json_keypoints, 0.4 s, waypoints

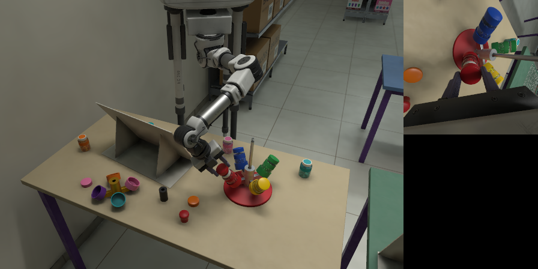R 782 -15 153, -15 56 -82, -22 79 58, 45. Base. Camera 1608 -149 926, -80 6 -59, 9 100 -2
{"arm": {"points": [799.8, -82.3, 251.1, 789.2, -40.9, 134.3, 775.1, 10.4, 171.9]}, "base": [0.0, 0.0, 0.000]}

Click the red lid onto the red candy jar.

{"arm": {"points": [798.5, -79.8, 246.6, 786.9, -34.6, 132.6, 774.9, 8.9, 164.5]}, "base": [-0.1, 0.0, 0.000]}
